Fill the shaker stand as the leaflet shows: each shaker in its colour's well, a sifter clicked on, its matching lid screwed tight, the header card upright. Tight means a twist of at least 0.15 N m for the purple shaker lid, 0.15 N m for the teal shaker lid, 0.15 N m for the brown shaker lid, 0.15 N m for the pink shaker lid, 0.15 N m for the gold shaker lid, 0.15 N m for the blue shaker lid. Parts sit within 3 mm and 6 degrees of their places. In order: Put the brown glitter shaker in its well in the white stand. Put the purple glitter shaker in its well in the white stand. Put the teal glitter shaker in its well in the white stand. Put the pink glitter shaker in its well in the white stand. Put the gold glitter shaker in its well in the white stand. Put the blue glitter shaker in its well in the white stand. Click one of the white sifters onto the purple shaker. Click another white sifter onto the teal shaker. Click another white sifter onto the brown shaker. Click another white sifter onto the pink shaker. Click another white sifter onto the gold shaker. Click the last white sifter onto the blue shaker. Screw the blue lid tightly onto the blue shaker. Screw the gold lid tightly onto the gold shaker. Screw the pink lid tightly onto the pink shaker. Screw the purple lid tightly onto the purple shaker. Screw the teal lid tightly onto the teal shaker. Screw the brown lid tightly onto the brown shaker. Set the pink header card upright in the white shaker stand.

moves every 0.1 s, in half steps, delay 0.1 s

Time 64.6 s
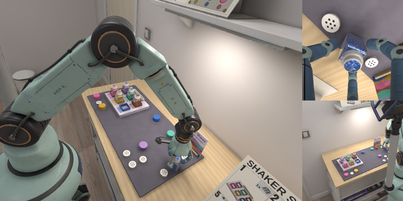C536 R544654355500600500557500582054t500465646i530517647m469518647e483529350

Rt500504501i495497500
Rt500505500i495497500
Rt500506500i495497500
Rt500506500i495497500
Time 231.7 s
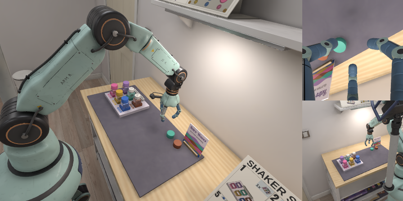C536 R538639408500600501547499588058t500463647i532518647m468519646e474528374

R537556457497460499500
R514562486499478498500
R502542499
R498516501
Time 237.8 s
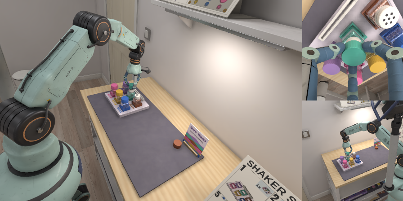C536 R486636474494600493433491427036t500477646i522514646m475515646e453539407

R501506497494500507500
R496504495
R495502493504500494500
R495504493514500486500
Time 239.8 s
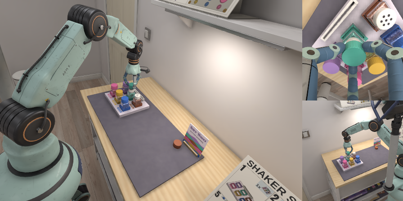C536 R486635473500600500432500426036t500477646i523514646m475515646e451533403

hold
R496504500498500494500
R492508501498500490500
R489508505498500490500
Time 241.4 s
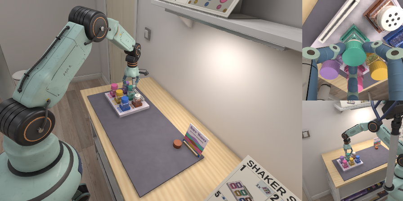C536 R484640473502600500433501426036t500478646i522515646m475515646e450535405

R499512498
R499514498
R499514498498500501500
hold
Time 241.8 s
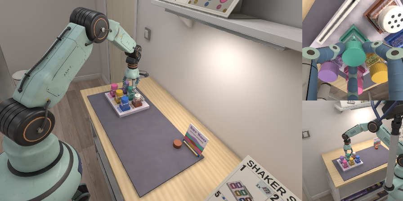C536 R484642473501600500433501426036t500477646i522515646m475515646e451535405

hold
R500506500500546500500
R499506498500592500500
R499506498500608500500
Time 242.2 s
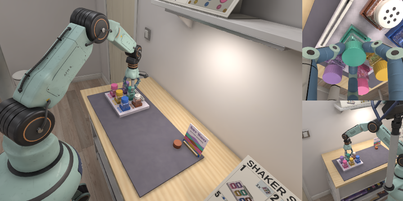C536 R485642473500600500417500444036t500477646i522514646m475515646e451536405

R498506496499610498500
R498506496499610498500
R498506496500610500500
R498506496500610500500
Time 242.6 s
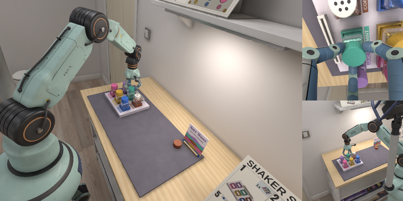C536 R484642472501600500402501521036t500477646i522514646m475515646e451535405

R498506496500612500500
R497506499500612500500t499511496m523490489
R497506499500610500500
R499506498498610501500
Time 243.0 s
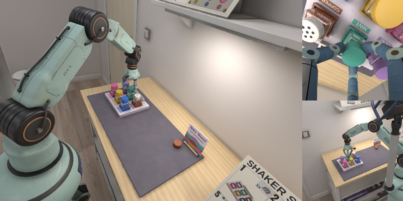C536 R484642472500600500449500586036t500477646i522514646m475515646e451535405

R499506498498612501500
R498506501500612500500
R498506501500612500500
R498506501500610500500
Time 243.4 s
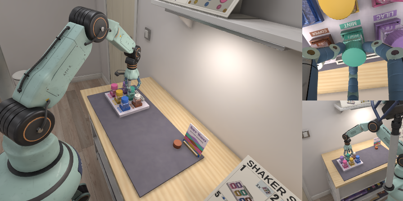C536 R483642472500600500529500596036t500478646i523514646m475516645e451535405

R499506503500610500500
R499506503500610500500
R499506503500610500500t499510496
R499506503498612501500
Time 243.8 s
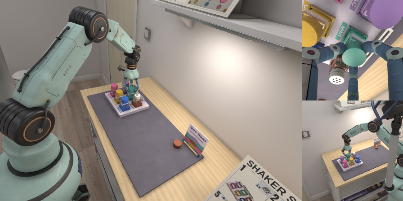C536 R483642473500600501590500544036t500478646i523514646m476516645e451535405

R501506502498612501500
R500506500500610500500
R500504500500610500500
R502504499500610500500
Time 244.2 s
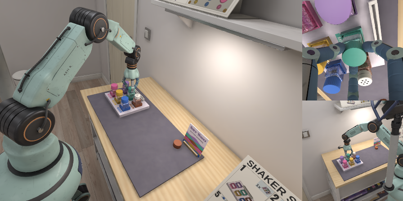C536 R483642473500600501593500464036t500478646i523514646m476516645e451535406

R502506499500610500500
R502506499500612500500
R502506499498610501500t499510496i477494490m522489490
R502504499498610501500
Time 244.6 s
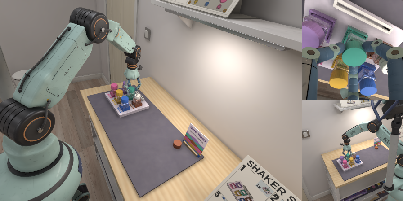C536 R484642474500600501537501407036t500477646i523514646m476516645e451536406

R502504499500604500500
R499504498500566500500
hold
hold
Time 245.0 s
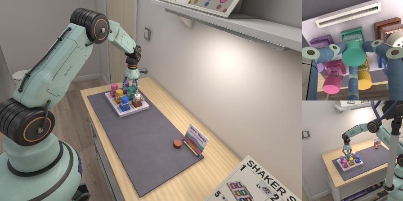C536 R484642474500600500479501402036t500477646i523514646m476516645e451536406

hold
R500500500500500500500t499509497i476495490m521488490
hold
hold
hold
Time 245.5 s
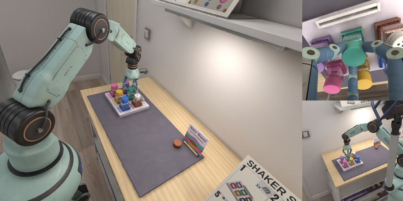C536 R484642474501600500479501402036t500477646i522514646m475515645e451536406

R500500500
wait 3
R498502501500498500500t499507498i484494494m516493494
R497504499t500502500i495499499m505498499
R497504499498496501500t500499500i501501500m499501500
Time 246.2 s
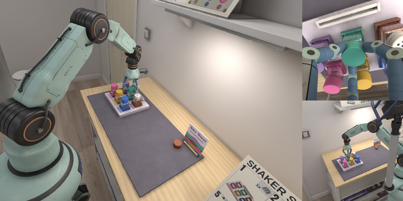C536 R484642474501600501479501402037t500477646i522514646m475515645e451536406

R497506499498494501500t500497500i503502500m497502500
R497506499500492500500t500493500i504503500m496502500
R498502501500482500500t500489499i506503500m493504500
R500498500500452500500t500492499m497502500
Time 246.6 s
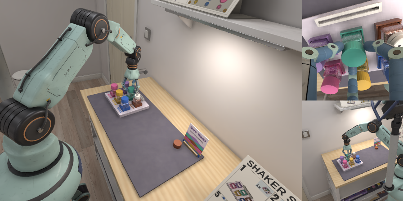C536 R484643474500600500483500401044t500473647i526516646m472516646e451536406

R501500497500420500500t500496500i503500500m500500501
R501500497500406500500
R500500500500404500500
R500500500500404500500
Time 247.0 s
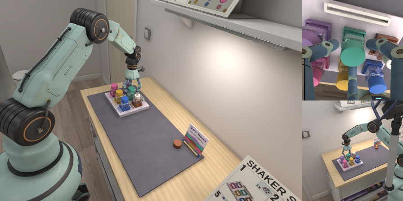C536 R484643473500600500534500406054t500465646i530517646m469518647e451536406

R500500500500402500500
R500498500500402500500
R500498500500404500500
R499500498498404501500
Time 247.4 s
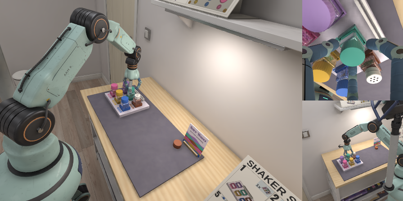C536 R484643473500600500588500453054t500465646i530517646m470517647e451536406

R499502498498402501500
R500502500500402500500
R500500500500402500500
R499500498500404500500
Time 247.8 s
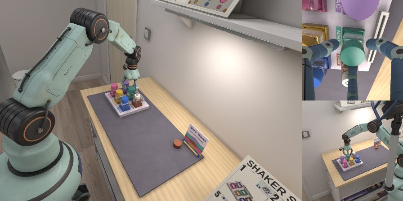C536 R484643473500600500597500524054t500465646i530517646m470517647e451536406

R499500498500410500500
R500500500498444501500
R500500500498480501500
hold
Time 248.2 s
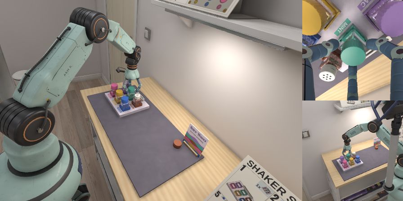C536 R484643473500600500566500575054t500465646i530517646m470517647e451536406

hold
Rt500505500i496498500m505497500
hold
Rt500505500i496498500m505497500
Rt500505500i496498500m505497500
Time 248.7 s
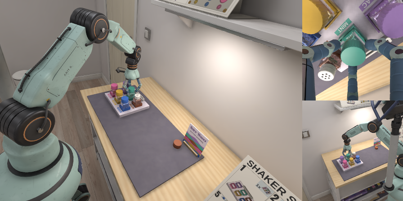C536 R484643473500600499565500576047t500469646i528516646m473516647e451536406

Rt500505500i496498500m505497500
Rt500505500i496498500m501499499
Rt500503499i495497499m506496498
Rt500511495i485491493m517490492
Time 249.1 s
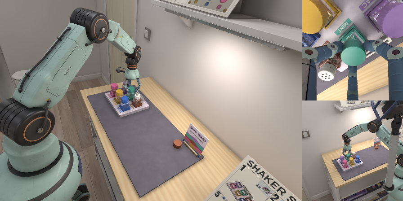C536 R484643473500600499565500576040t500473647i525515647m476514647e451536406

Rt500515493i481489490m521488489
Rm520489490
R500500500i482490492
hold
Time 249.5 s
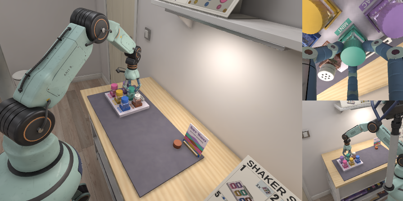C536 R484643473500600499565500576037t500474646i524513646m478513646e451536406

hold
R498500501500544500500
R499500503500590500500
R499500503500608500500t500515494i479490490m519487490
R501500502502608499500t500517493i477489489m521486489
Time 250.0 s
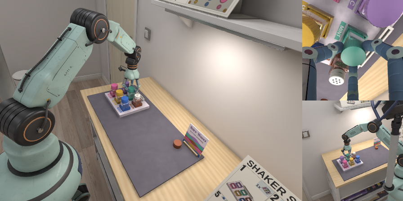C536 R483643473500600499591500541037t500474646i525513646m478514646e451536406

R501500502502608499500t500519492i474488487m524484487
R501500502500608500500t500520491i473487486m525484486
R503502501500610500500
R503502501500604500500
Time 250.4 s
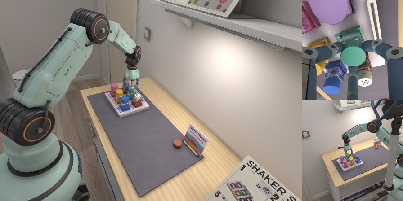C536 R484643473500600500593500462036t500475646i524513646m478513646e451536406

R501502502502582499500
R500502500502558499500
R500500500500548500500
R501500502500544500500t500517492i476489488m522486488
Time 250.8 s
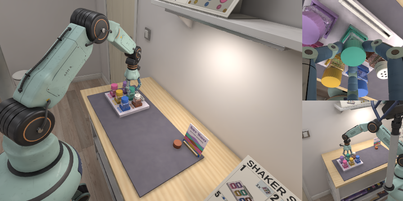C536 R484643473500600500558500418036t500475646i524513646m478513646e451536406

R503500501500544500500t500514494i479491490m519487490
R502500499500544500500t500516493i477490489m521485489
R502500499500544500500t500518492i474489487m523483487
R500500500500544500500t500520491i472489485m524482486
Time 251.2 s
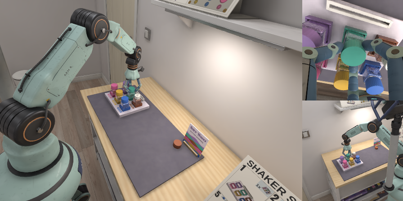C536 R484643473500600500528500404036t500475646i525512646m479514646e451536406

R502500499500534500500i471490485m523482486
R502500499500522500500m522481486
R502500499500516500500
R500500500500494500500i470492485m521480486
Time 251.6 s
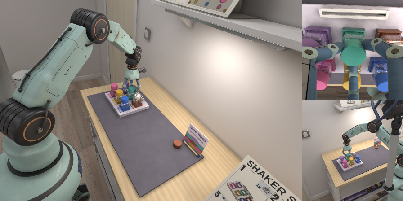C536 R484643473499600500507500400036t500475646i526511646m480515646e451536406

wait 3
Ri470492485m521480486
Rt500510496i484495494m511490494
Rt500501500i500499500m501500500
Rt500498500i502501500m498501500
Rt500496500i503502500m497501500
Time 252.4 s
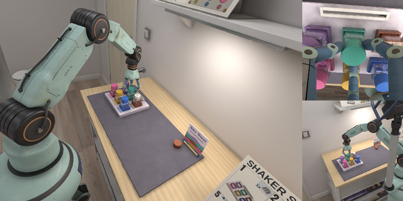C536 R484643473499600500511500401038t500474646i527512646m479515646e451536406

Rt500491500i506505500m490504500
Rt500490500i506506500m489504500
Rt500494500i503504500m492502500
Ri501502500m497500500
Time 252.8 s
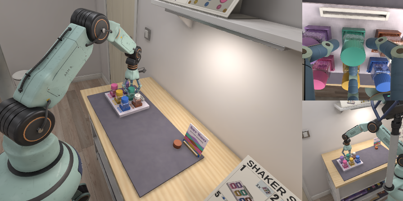C536 R484643473499600500511500401056t500464646i532517646m469519646e451536406

R505486496i500501500
R511458489
R526446468500492500500
R546456438500476500500
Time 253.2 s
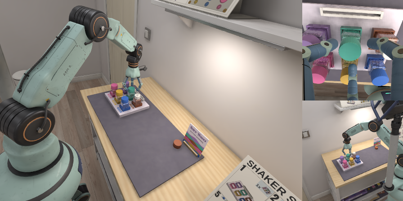C536 R486637471500600500512500401058t500463646i532518646m468519646e451534404

R561478421500462500500
R567500416500450500500
R569514414500442500500
R569518409499436498500
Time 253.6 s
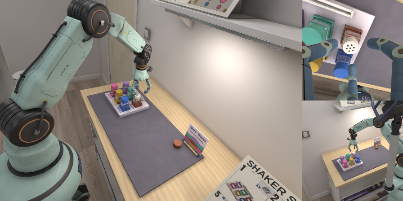C536 R499634454499600501542501409058t500463646i532518646m468518646e455527394

R569522405499430498500
R571522409497426499500
R574524407497426499500
R576528404500424500500
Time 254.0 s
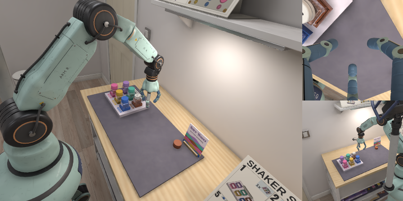C536 R514639434500600500582500443058t500463646i532518646m468518646e462526386

R573528403500424500500
R571526404499424498500
R567524406499428498500
R570524407499430498500
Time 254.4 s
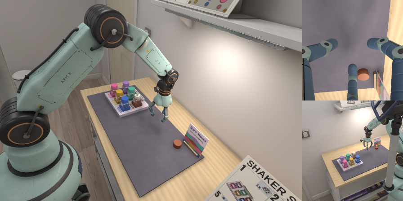C536 R530645413500600501600500496058t500463646i532518646m468518646e472528378

R573524408499436498500
R573526408499440498500
R564524413497450499500
R552520427497464499500
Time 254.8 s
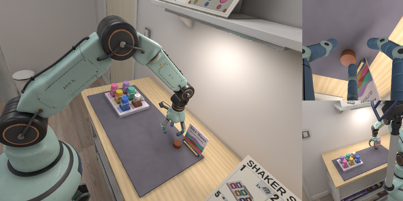C536 R546650393500600501591500541058t500463646i532518646m468518646e481533369

R535512453499478498500
R516504481
hold
R498500501
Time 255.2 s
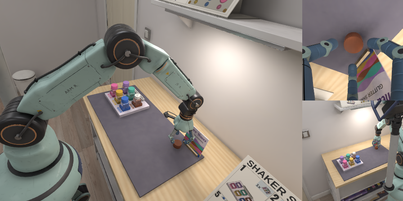C536 R552652385500600500585500553058t500463646i532518646m468518646e486537364

R498500501500500500500
hold
hold
R502518499
R502536499
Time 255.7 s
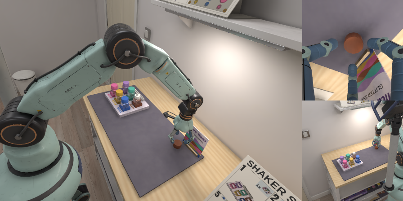C536 R552653385500600500585500553058t500463646i532518646m468518646e486536364

R503540501
R503534501
R503520501
hold
